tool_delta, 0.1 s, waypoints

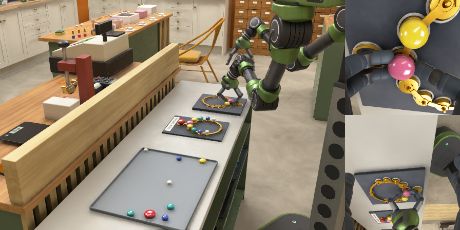R 392 616 2106, -8 97 -25, 95 0 -32, 126, tips 0 -75 146, 12 74 147, -12 74 147. L 311 765 1874, 8 100 -3, -93 8 37, 22, tips 0 20 129, 12 -18 131, -12 -19 130. Base. Camera 1608, 0 41 91, 100 0 0

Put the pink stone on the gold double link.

R499500500 L500500501500500500486t500497498i500503499m500503499 B500500500
